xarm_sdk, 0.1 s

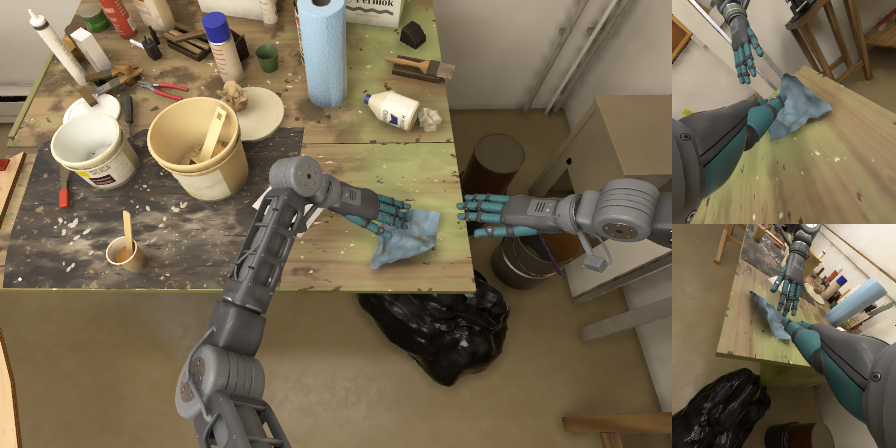R 531 -76 868, 7 -2 -100, 47 88 2, 29, tips 55 104 75, 27 144 97, 4 153 102, -17 145 97. L 583 207 820, 9 -9 -99, 4 100 -9, 19, tips 56 -104 74, 26 -136 105, 4 -140 115, -18 -143 100. Base. Camera 193 232 1587, 46 4 -89, 1 -100 -4
right.set_servo_cartesian([530.8, -76.3, 867.8, 179.0, 4.1, 151.9])
right.set_gripper_position(260)
right.move_thumb(55.5, 103.8, 74.7)
right.move_index(26.7, 143.5, 97.0)
right.move_middle(4.1, 152.9, 102.1)
right.move_ring(-17.5, 145.2, 97.5)
left.set_servo_cartesian([582.8, 206.5, 820.0, -175.1, 5.5, 178.3])
left.set_gripper_position(171)
left.move_thumb(56.0, -103.8, 74.5)
left.move_index(26.2, -135.9, 104.7)
left.move_middle(4.2, -140.1, 114.6)
left.move_ring(-17.7, -143.4, 99.6)
base.move(0.0, 0.0, 0.0)

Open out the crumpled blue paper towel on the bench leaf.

right.set_servo_cartesian([515.2, -73.9, 874.8, 180.0, 4.0, 146.4])
right.move_index(26.9, 143.0, 97.4)
right.move_middle(4.1, 153.0, 102.1)
right.move_ring(-17.4, 145.3, 97.3)
left.set_servo_cartesian([582.9, 191.5, 802.0, -175.1, 5.5, 177.8])
left.set_gripper_position(239)
left.move_thumb(55.7, -104.1, 74.5)
left.move_index(27.2, -142.9, 96.7)
left.move_middle(4.2, -150.1, 105.6)
left.move_ring(-17.3, -145.7, 96.4)
